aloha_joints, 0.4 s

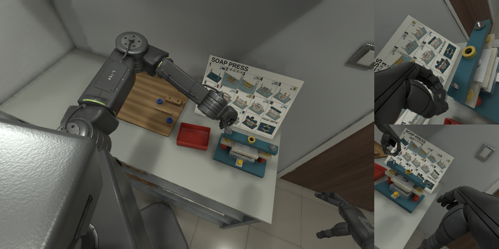R joints 62 54 -47 98 94 -68 -4, 543 -188 250, -10 26 -96, 72 68 12, 81, tips 13 -10 103, 18 89 104, 3 90 105, -11 90 102, -24 88 86. L joints 102 53 -109 120 54 -71 83, 517 191 188, -1 1 -100, -99 -13 1, 21, tips 12 -22 105, 20 -56 105, 5 -56 105, -8 -35 47, -18 -35 42. Torso joints 789. Base. Camera 187 -57 753, 29 47 -83, 88 -47 4
[1.781, 0.928, -1.896, 2.102, 0.948, -1.241, 1.451, 0.26, 0.012, -0.022, 0.105, 0.020, -0.056, 0.105, 0.005, -0.056, 0.105, -0.008, -0.035, 0.047, -0.018, -0.035, 0.042, 1.075, 0.941, -0.827, 1.711, 1.647, -1.194, -0.074, 1.00, 0.013, -0.010, 0.103, 0.018, 0.089, 0.104, 0.003, 0.090, 0.105, -0.011, 0.090, 0.102, -0.024, 0.088, 0.086, 0.789, 0.000, 0.000, 0.000]

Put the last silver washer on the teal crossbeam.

[1.767, 0.835, -1.896, 2.033, 0.945, -1.211, 1.461, 0.08, 0.013, -0.033, 0.102, 0.019, -0.051, 0.103, 0.005, -0.051, 0.103, -0.008, -0.035, 0.047, -0.018, -0.035, 0.042, 1.077, 0.941, -0.825, 1.712, 1.649, -1.196, -0.073, 1.00, 0.013, -0.010, 0.103, 0.018, 0.089, 0.104, 0.003, 0.089, 0.105, -0.011, 0.090, 0.102, -0.024, 0.088, 0.086, 0.788, 0.000, 0.000, 0.000]
